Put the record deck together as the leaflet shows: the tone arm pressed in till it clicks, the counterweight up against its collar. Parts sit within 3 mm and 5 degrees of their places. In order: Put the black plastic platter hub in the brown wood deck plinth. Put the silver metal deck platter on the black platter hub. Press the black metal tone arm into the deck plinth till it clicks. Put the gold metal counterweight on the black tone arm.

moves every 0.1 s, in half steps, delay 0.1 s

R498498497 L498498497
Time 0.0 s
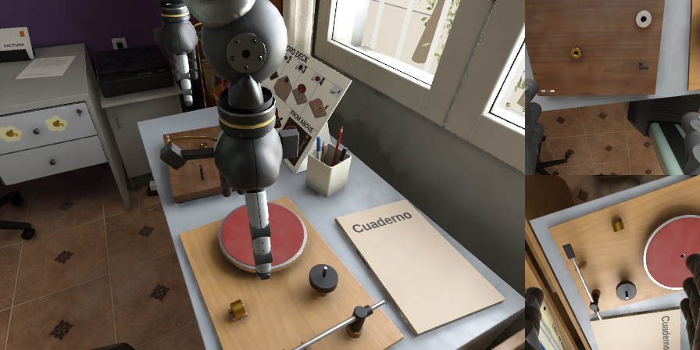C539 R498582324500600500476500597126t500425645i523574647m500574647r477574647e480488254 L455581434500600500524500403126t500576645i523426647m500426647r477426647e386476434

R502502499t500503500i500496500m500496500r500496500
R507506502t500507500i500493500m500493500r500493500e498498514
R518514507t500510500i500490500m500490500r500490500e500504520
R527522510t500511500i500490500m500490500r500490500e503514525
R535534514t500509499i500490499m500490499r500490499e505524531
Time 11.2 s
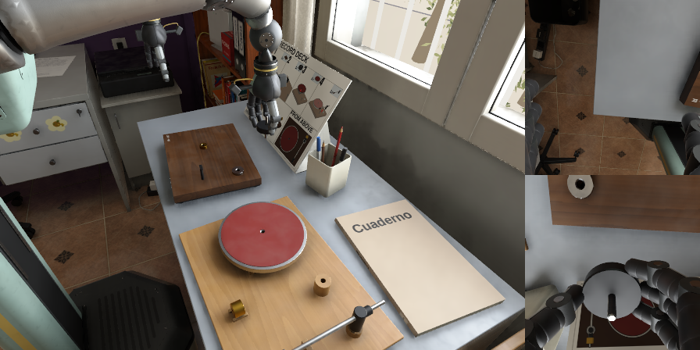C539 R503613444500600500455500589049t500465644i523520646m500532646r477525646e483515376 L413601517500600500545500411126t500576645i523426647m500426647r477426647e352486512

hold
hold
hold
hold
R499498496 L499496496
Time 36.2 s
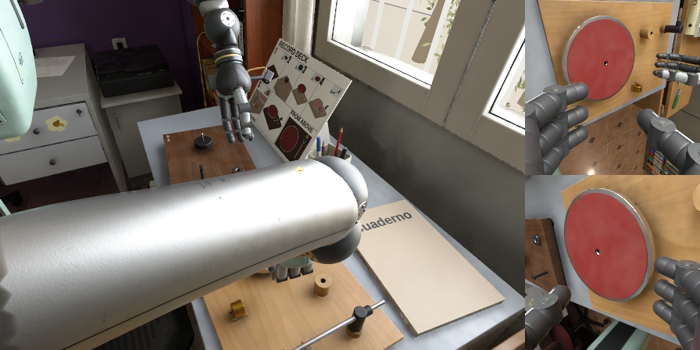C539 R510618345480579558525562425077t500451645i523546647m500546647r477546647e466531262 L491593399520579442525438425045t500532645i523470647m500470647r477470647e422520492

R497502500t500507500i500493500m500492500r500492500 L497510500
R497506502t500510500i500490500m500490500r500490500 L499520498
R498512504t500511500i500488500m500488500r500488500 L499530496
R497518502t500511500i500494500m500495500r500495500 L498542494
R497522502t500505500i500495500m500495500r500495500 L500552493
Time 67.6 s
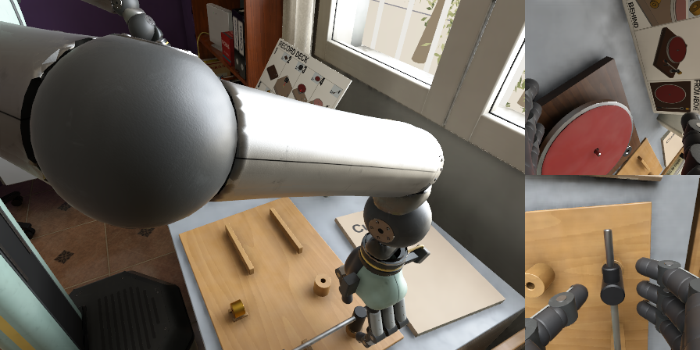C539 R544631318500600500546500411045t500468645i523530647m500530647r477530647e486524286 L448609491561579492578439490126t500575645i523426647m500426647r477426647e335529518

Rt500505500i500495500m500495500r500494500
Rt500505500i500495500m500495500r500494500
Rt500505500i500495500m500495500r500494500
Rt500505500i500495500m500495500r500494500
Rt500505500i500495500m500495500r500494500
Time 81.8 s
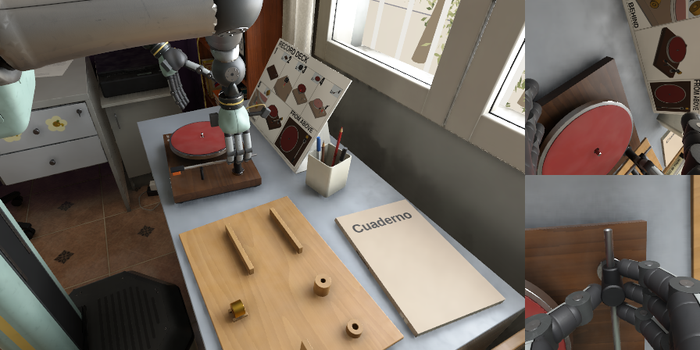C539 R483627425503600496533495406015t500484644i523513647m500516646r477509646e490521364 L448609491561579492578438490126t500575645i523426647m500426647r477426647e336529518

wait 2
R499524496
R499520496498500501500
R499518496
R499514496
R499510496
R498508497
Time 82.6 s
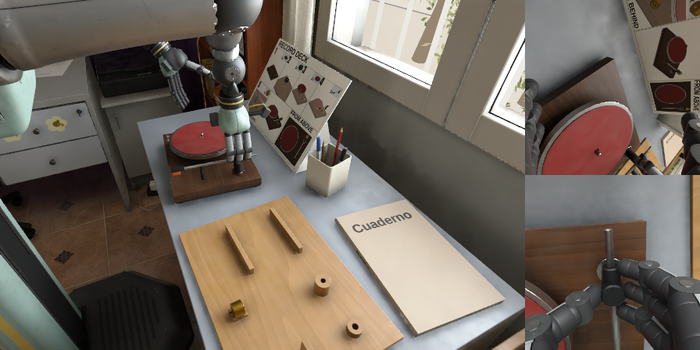C539 R484627425503600495534494406015t500484644i523513647m500516646r477509646e490521364 L448609491561579492578439490126t500575645i523426647m500426647r477426647e336529518

R498504497
R498502497
R498500497
R499498496
R498496497
Rt500521491i500487495m500487496r500488496
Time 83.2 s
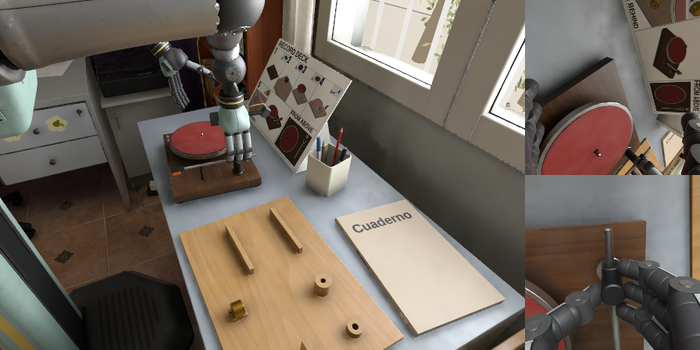C539 R483627425502600495534494406015t500483644i523513647m500516646r477509646e490520364 L449609492561579492578439490126t500575645i523426647m500426647r477426647e336529518

R499496498
Rt500524488i500485494m500486495r500487494
R499496498t500527486i500484493m500484494r500485493
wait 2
Rt500514494i500492497m500492497r500493497
R499498498t500499500i500499500m500499500r500499500
Ri500501500m500501500r500501500
R498500497t500499500
Ri500501500m500501500r500501500
Rt500499500m500501500
Rt500495500i500505500m500505500r500505500
Rt500490500i500512499m500508499r500513499
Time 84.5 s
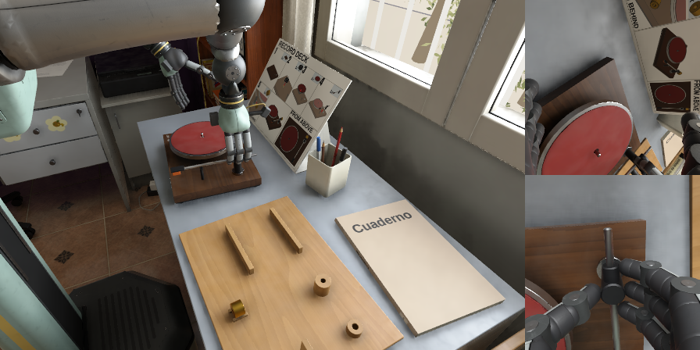C539 R483626425502600495534494406021t500480645i523515647m500519647r477511647e490520364 L449609492561579492578439490126t500575645i523426647m500426647r477426647e336529518

Rt500487500i500514499m500510499r500518499
Rt500487501i500513500m500511500r500518500
Rt500487500i500512500m500511500r500515500
Rt500491500
Rt500496500
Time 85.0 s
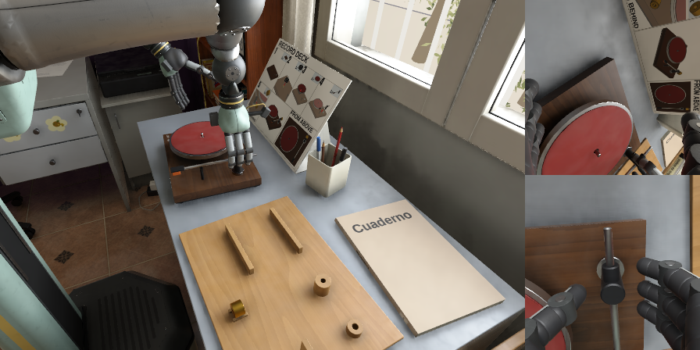C539 R483627425502600495534494406050t500465645i523532647m500532647r477532647e490520364 L448609492561579492578439490126t500575645i523426647m500426647r477426647e336529518

hold
Rr500501500
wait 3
R500492497
R502486499503500500500
R502474499504500502500
R502466496504500502500
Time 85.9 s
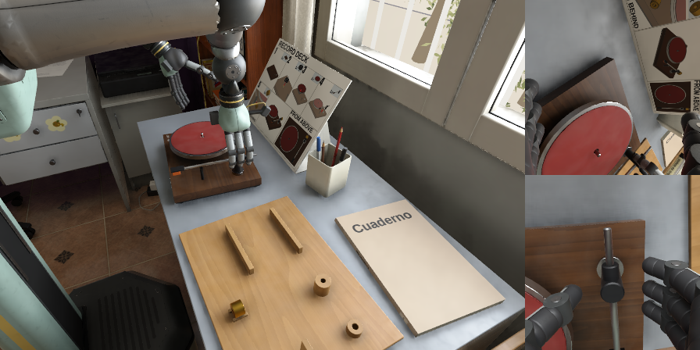C539 R484626425502600495534495406056t500462645i523536647m500536646r477535646e490519363 L449609492561579492578439490126t500575645i523426647m500426647r477426647e336529518

R502462496506500501500
R502466496506502501500
R502476496
R500486497
hold
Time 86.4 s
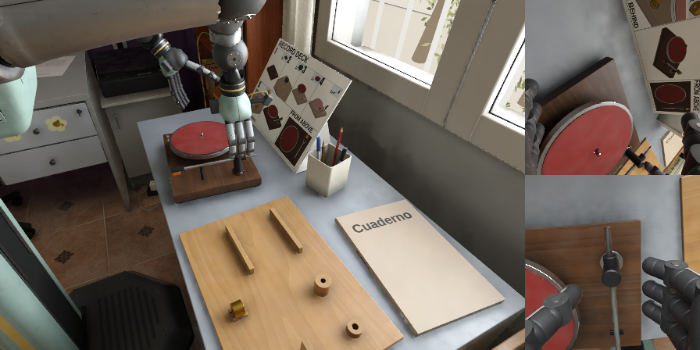C539 R484617425501600500533499405056t500462645i523536647m500536646r477535646e492515358 L448609491561579492578439490126t500575645i523426647m500426647r477426647e336529518

R499496498
hold
R499498496
R499500496r500501500
Rt500495502i500509501m500506502r500511502
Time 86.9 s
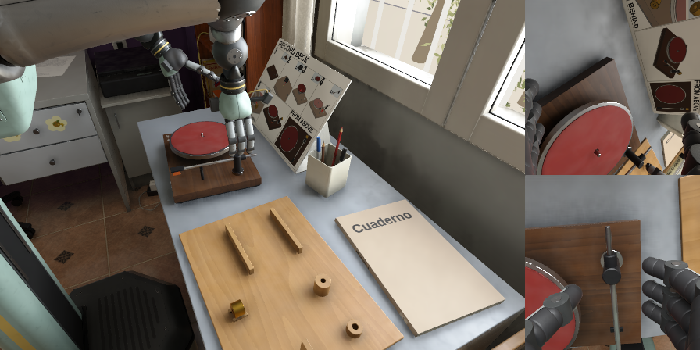C539 R484616425501600499533499406056t500462645i523536647m500536646r477535646e492514358 L448609492561579492578439490126t500575645i523426647m500426647r477426647e336529518

Rt500482503i500528501m500518503r500531501
Rt500473503i500555491m500529502r500546495
Rt500469499i500550488m500531499r500549487
Rt500478498i500534486m500523497r500538483
Rt500487497r500521488
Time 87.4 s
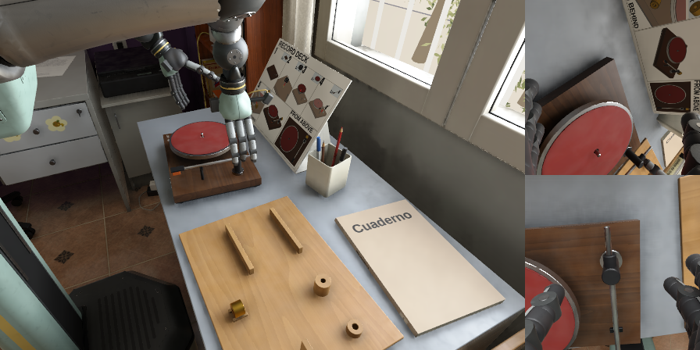C539 R484616425501600499533499406105t500439649i523583643m500562650r477578644e492515358 L448609492561579492578439490126t500575645i523426647m500426647r477426647e336529518

Rt500491497i500510492r500512491
Rt500495498i500509493r500506495
R499498496t500499499m500499500
R499498488t500504500m500495500
R499500478503498500500t500508500m500492500
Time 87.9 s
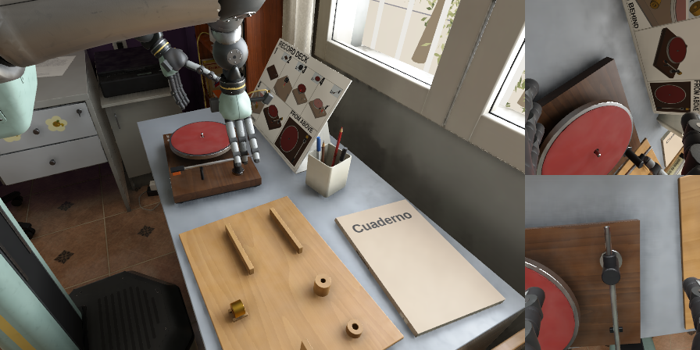C539 R484616425501600499533499406126t500426645i523602630m500574647r477601630e492514358 L449609492561579492578439490126t500575645i523426647m500426647r477426647e336529518

R500500460t500510499m500490499
R503500440500498500500t500510499m500490499
R507500425500496500500t500508499m500490499
R506502414500496500500t500507500m500490500e513494430
R505504409500496500500t500506500m500489500e512492422
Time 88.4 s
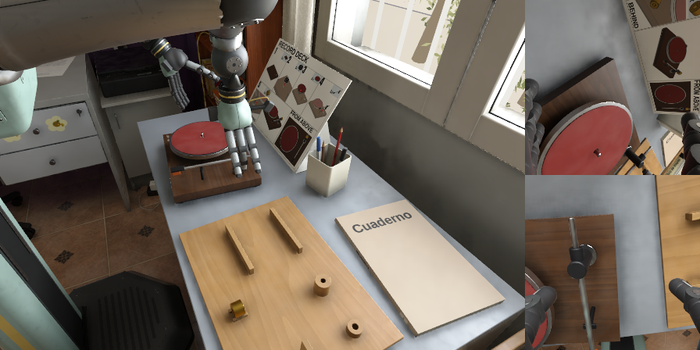C539 R485617413501600500535500406103t500438645i523603629m500559646r477601631e495514346 L449609491561579492578439490126t500575645i523426647m500426647r477426647e336529518

R505504409500496500500t500506500m500488500e508494420
R504502408498496501500t500507499m500488500
R504498408498494501500t500508499m500488500
R506498408t500508500m500488500
R506502408500496500500t500508500m500495500
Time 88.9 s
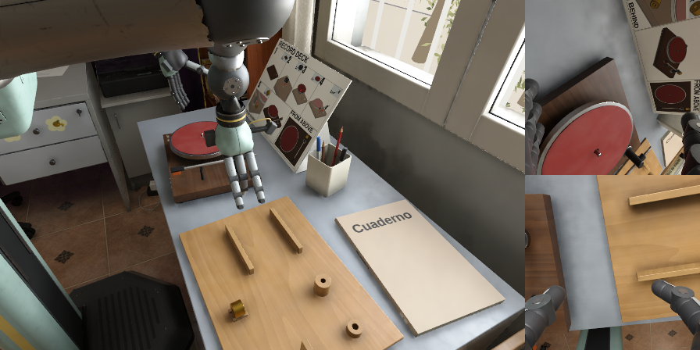C539 R486618391500600500538500408080t500446645i523603629m500544646r477601631e496512323 L448609491561579492578439490126t500575645i523426647m500426647r477426647e336529518

R505504409500496500500t500509500m500495500
R503506410500496500500t500509500m500496500
R503504410500496500500t500509500
R506504408500494500500t500505500m500498500e467504415
R508504407498494501500t500506499i500499501m500489498r500501499
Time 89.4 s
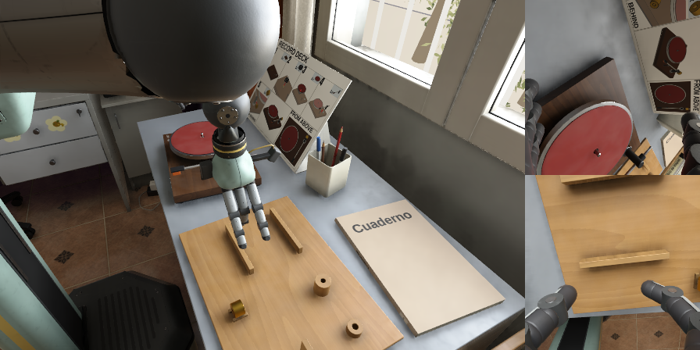C539 R488619364501600501542500409058t500458645i523603629m500534646r477601631e491514298 L449609491561579492578439490126t500575645i523426647m500426647r477426647e336529518

R509506411499494498500t500501500i500499500m500499500
R507514412t500503500m500501500r500502498
R505524416t500503500i500501499m500505501
R504536422498500501500i500504496
R505542429i500504496e460536450
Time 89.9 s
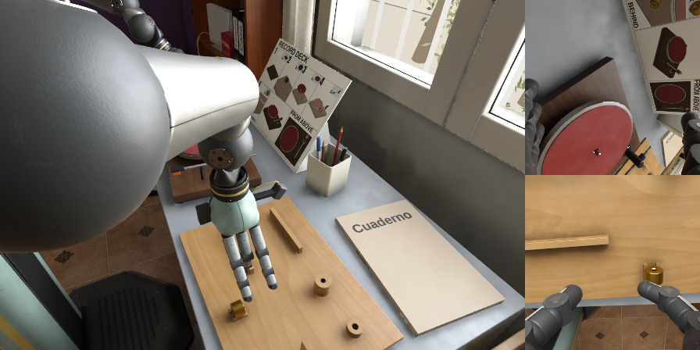C539 R490622341501600501546500411051t500463645i523599632m500532646r477601631e479519275 L449609491561579492578439490126t500575645i523426647m500426647r477426647e336529518

R502540442e463534457
R498532454i500502498e469528468 Le502494503
R497520470
R499512481i500502498
R500506493
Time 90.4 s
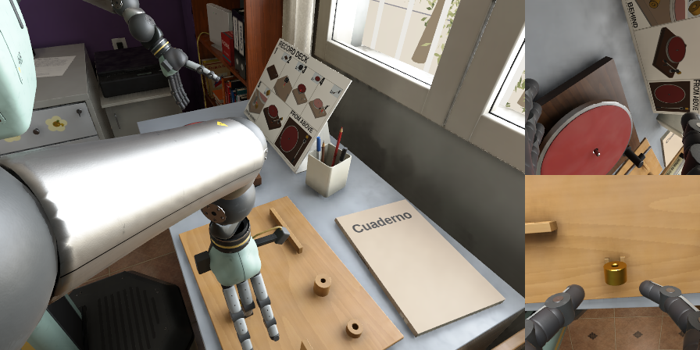C539 R490632326500600500546500411050t500465645i523599632m500533647r477601631e469527264 L449609491561579492578438490126t500575645i523426647m500426647r477426647e336528518

hold
hold
Ri500503498
Ri500505496
Ri500504496
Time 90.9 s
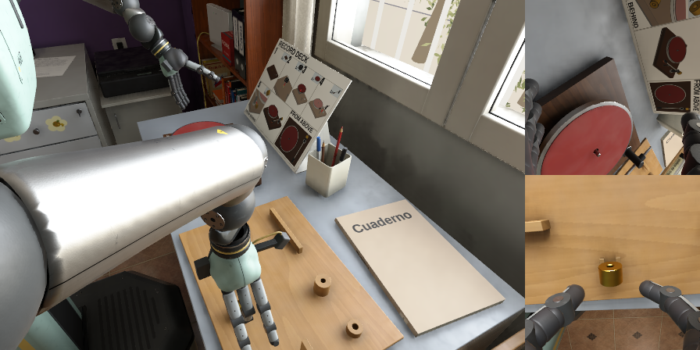C539 R491633325500600500546500411050t500465645i523599633m500533647r477601631e469527264 L449609491561579492578439490126t500575645i523426647m500426647r477426647e336528518

Ri500503497
R498498501i500502498
Ri500503498
hold
Ri500503497
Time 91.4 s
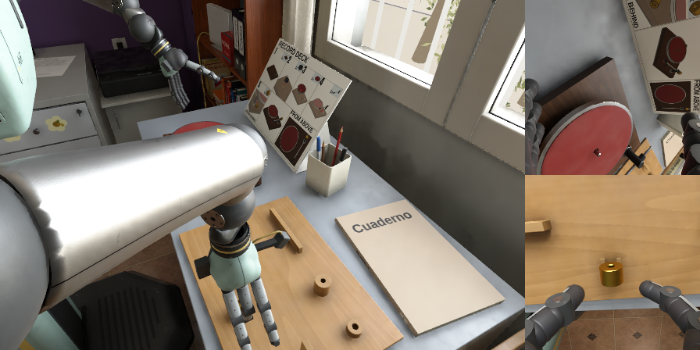C539 R491633325500600500546500411050t500465645i523601631m500533647r477601631e469527264 L449609491561579492578439490126t500575645i523426647m500426647r477426647e336528518

hold
R497500500i500501499
R498502501
R498506501
R497508500
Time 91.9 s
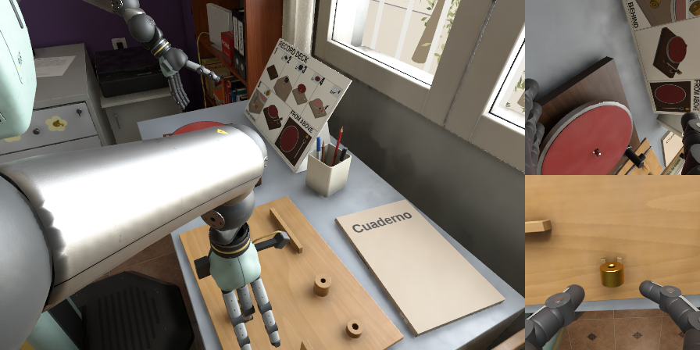C539 R491633326500600500546500411050t500465645i523603629m500533647r477601631e469527264 L449609491561579492578439490126t500575645i523426647m500426647r477426647e336528518

R499510498
R499514498
R499516498
R499518498
R497518500
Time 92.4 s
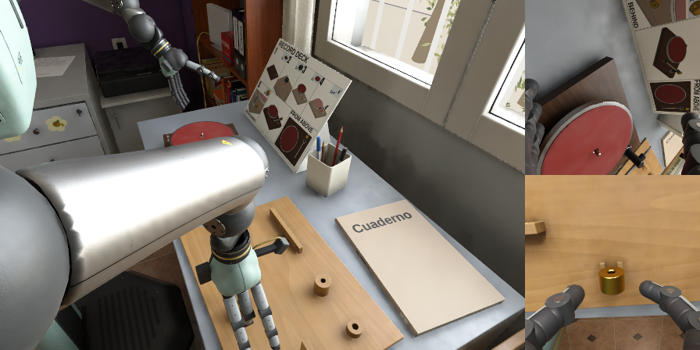C539 R491637326500600500546500411050t500465645i523603629m500533647r477601631e470528265 L449609491561579492578439490126t500575645i523426647m500426647r477426647e336528518

R497518500
R499516498
R499512498
R500508500
hold
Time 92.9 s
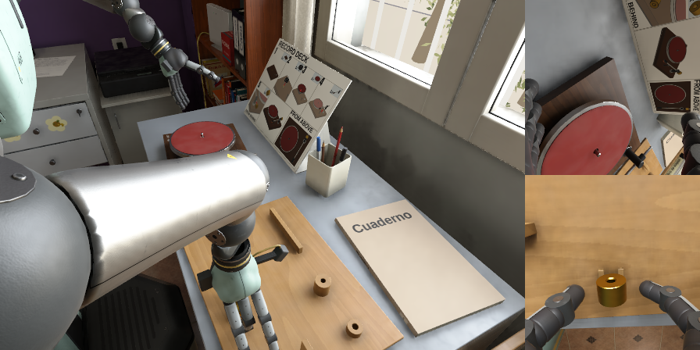C539 R491642326500600500546500411050t500465645i523603629m500533647r477601631e471529266 L449609491561579492578439490126t500575645i523426647m500426647r477426647e336528518

R497502500
R497500500
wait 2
Rt500503500m500497500r500502498
Rt500505500m500495500
hold
Rt500505500m500495500
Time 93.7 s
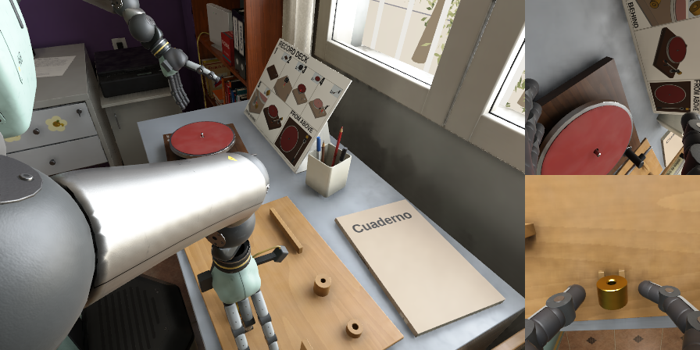C539 R490642326500600500546500411047t500466645i523603629m500531647r477600631e472529267 L449609491561579492578439490126t500575645i523426647m500426647r477426647e336528518

Rt500505500m500495500
Rm500495500
Rt500505500m500495500
Rt500504500m500495500
Rt500504500m500495500
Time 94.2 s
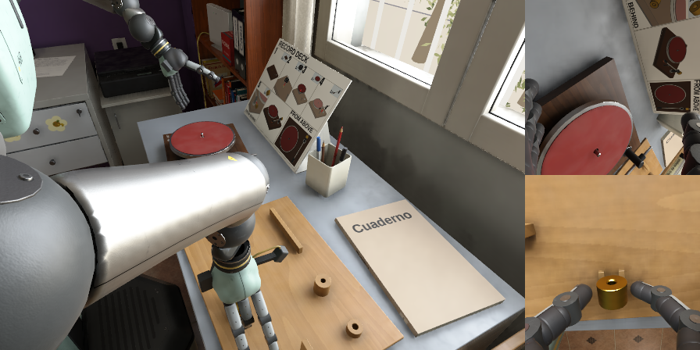C539 R490642326500600500546500411034t500472645i523603629m500524647r477600632e472529267 L449609491561579492578439490126t500575645i523426647m500426647r477426647e336528518

Rt500504500m500495500
Rt500504500m500498500
Rt500504500m500501500
Rt500501500
Rt500509497i500497502m500483494r500501499
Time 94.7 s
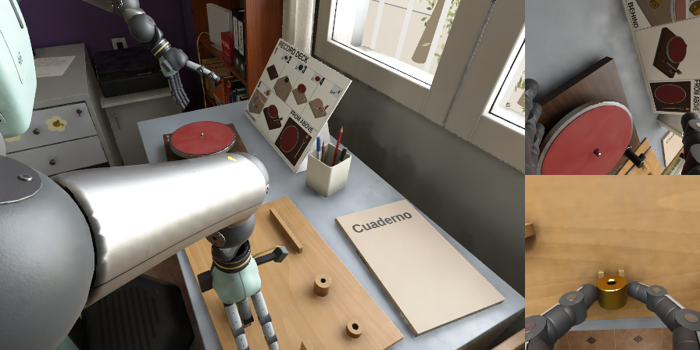C539 R490642326500600500546500411026t500477645i523603629m500521647r477600632e472529267 L449609491561579492578439490126t500575645i523426647m500426647r477426647e336528518

Rt500519492i500494505m500468485r500498501
Rt500527487i500494505m500459476r500495504
Ri500494505m500462478r500494505
Rt500527487i500494505r500495503
Ri500493505r500497502
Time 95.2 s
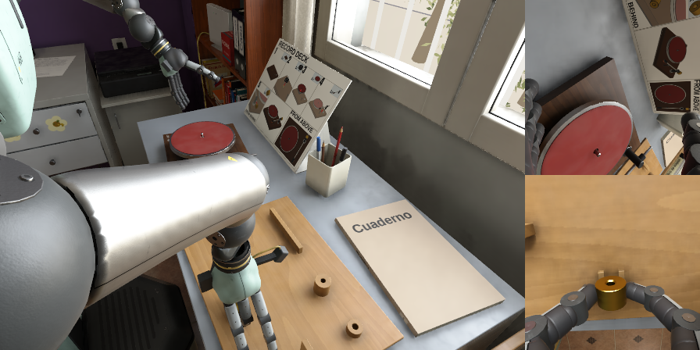C539 R490642326500600500546500411021t500479644i523596635m500517646r477593637e472529267 L449609491561579492578439490126t500575645i523426647m500426647r477426647e336528518

Ri500493504r500497502
Ri500493504r500494503
R499496498i500493504r500495503
R499494498i500493504
R499490498i500493504r500495502
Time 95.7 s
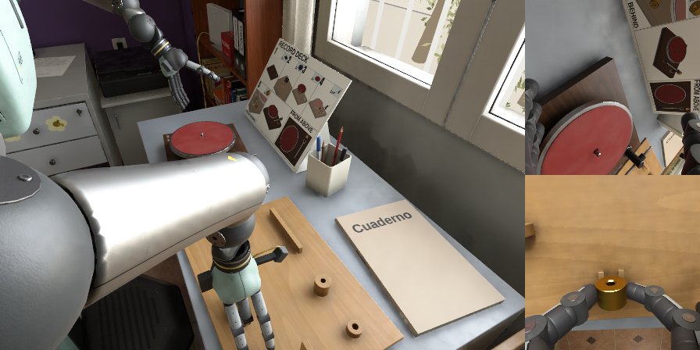C539 R491642325500600500546500411021t500479644i523586641m500518646r477586641e472529267 L449609491561579492578439490126t500575645i523426647m500426647r477426647e336528518

R499486498i500493503r500496502
R497480500
R497476500r500496502
R499474498
R500472500
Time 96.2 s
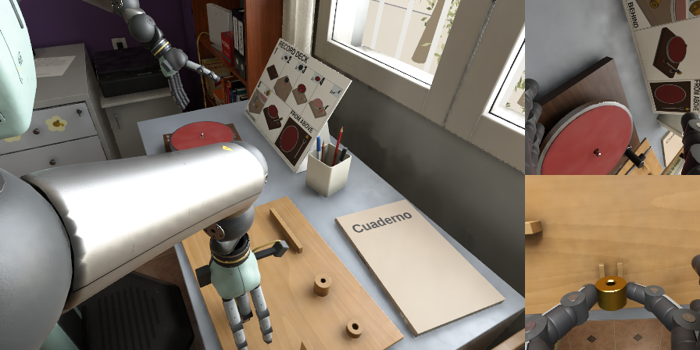C539 R490638325501600500546500411021t500479644i523578645m500518646r477582644e470528265 L449609491561579492578439490126t500575645i523426647m500426647r477426647e336528518

R500476500
R497480500
R497486500
R500490500
R500494500
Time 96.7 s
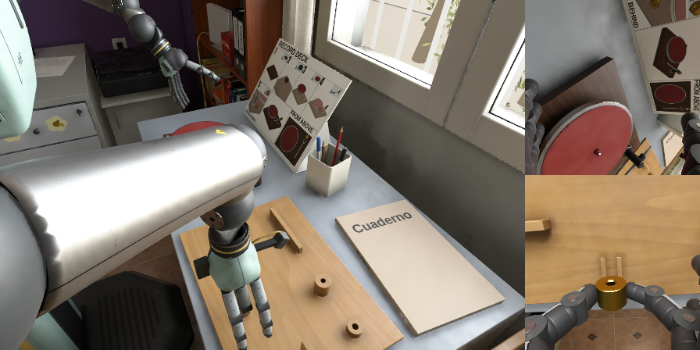C539 R490632325500600500546500411021t500479644i523578645m500518646r477579645e468527264 L449609491561579492578439490126t500575645i523426647m500426647r477426647e336528518

hold
hold
R499496506
R500496513
R502494526500502500500
R504492539500504500500
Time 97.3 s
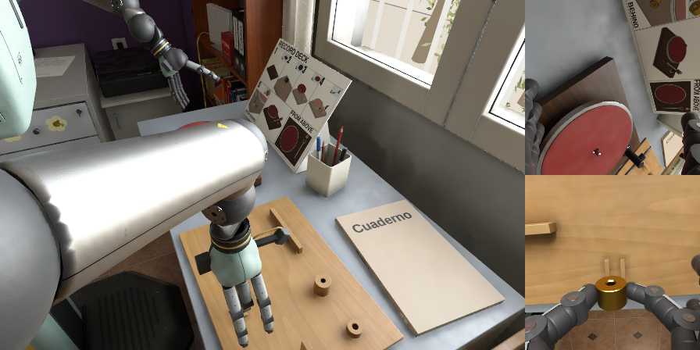C539 R491632327500600500546500411021t500479644i523578645m500518646r477579645e470527265 L449609491561579492578439490126t500575645i523426647m500426647r477426647e336528518

R505490554500504500500
R505488564500504500500
R504488566500504500500
R504488566500504500500
R506486565502504499500
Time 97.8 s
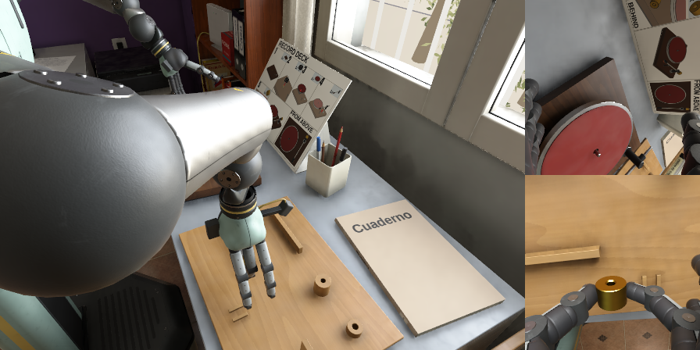C539 R493629343500600500542500409021t500479644i523578645m500518646r477579645e480526277 L449609491561579492578439490126t500575645i523426647m500426647r477426647e336528518

R506486565502506499500
R508486564
R506486565500504500500
R506486565500504500500
R509486566500506500500
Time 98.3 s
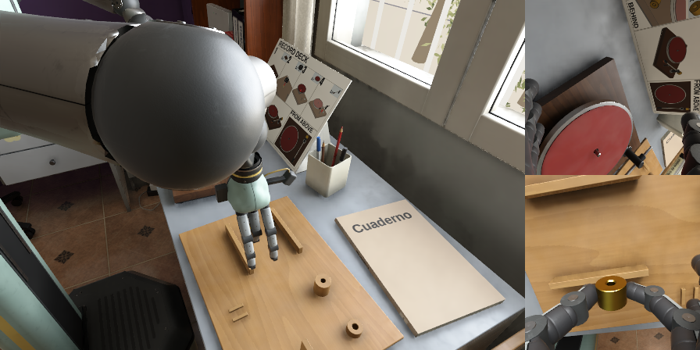C539 R495626359500600500539500408021t500479644i523578645m500518646r477579645e490524293 L449609491561579492578439490126t500575645i523426647m500426647r477426647e336528518

R509486566500506500500
R509486566502504499500
R509490566502504499500
R507494567
R509496566500502500500
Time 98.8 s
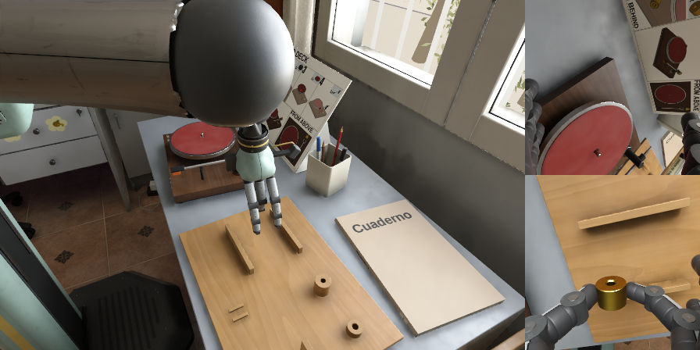C539 R498623380501600500534500406021t500479644i523578645m500518646r477579645e496524310 L449609491561579492578439490126t500575645i523426647m500426647r477426647e336528518

R512498566e508496571
R513502565
R513504565
R512506566e497492577
R512504566e494486576
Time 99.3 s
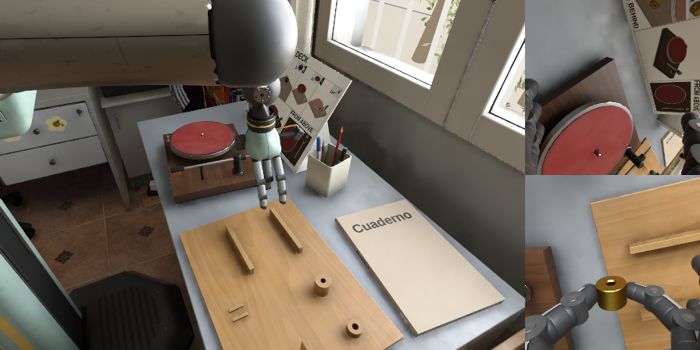C539 R501624398500600500533499406021t500479644i523578645m500518646r477579645e497524329 L449609492561579492578439490126t500575645i523426647m500426647r477426647e336528518

R513502565e492496570
R512504563e490508567
R509504563e487510567
R508506564e482512570
R503504565e482510570
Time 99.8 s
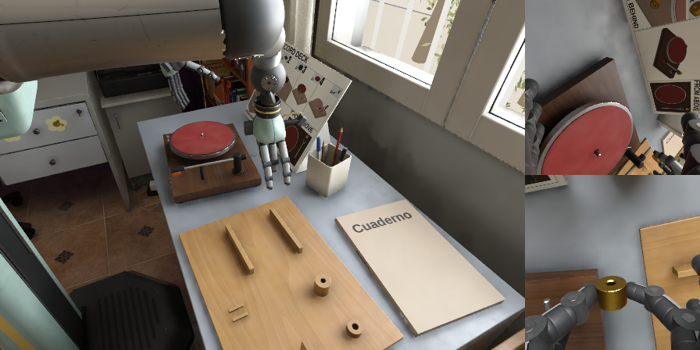C539 R505626417500600500533499406021t500479644i523578645m500518646r477579645e495523348 L449610491561579492578439490126t500575645i523426647m500426647r477426647e336528518

R501502562
R497502552
R494502539
R493502525
R497500512
